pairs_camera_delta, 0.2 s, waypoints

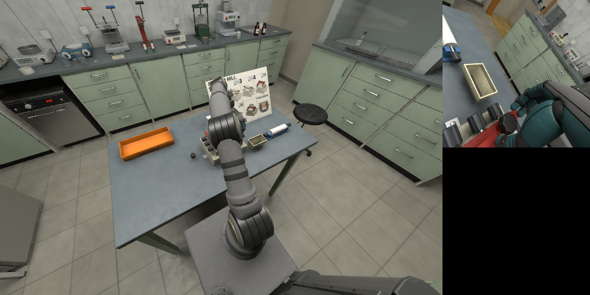R 78 -95 738, 0 64 76, 76 49 -42, 40, tips 13 13 105, 18 66 105, 3 66 105. Base. Head -29 50. Camera 642, 0 -65 -76

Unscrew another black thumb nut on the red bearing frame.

position x=+0 y=+0 z=+0 rotation rx=-0.1 ry=-0.5 rz=-0.5 grip=-14 thumb thumb_x=+0 thumb_y=+5 thumb_z=+0 index index_x=+0 index_y=-4 index_z=+0 middle middle_x=+1 middle_y=-2 middle_z=+0 | base forward=+0 left=+0 turn_left=+0.0 | head pan=+0.1 tilt=-0.1
